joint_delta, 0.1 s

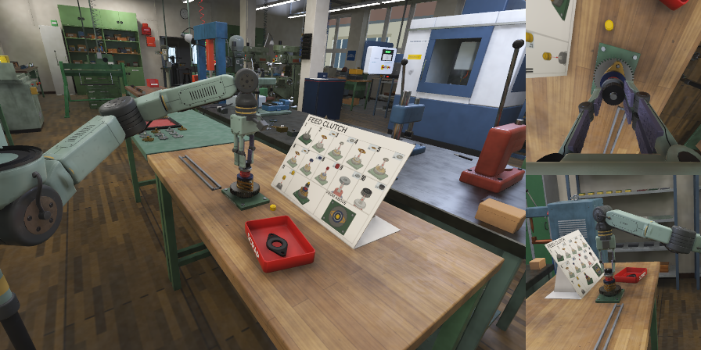R joints -58 106 77 76 77 106 50, 771 173 1001, 0 0 -100, -95 -30 0, 34. Torso joints 618. Base. Camera 406 -575 1304, 46 80 -39, 87 -49 4

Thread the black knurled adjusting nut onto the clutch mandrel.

R498507511501490491775490 B500500500
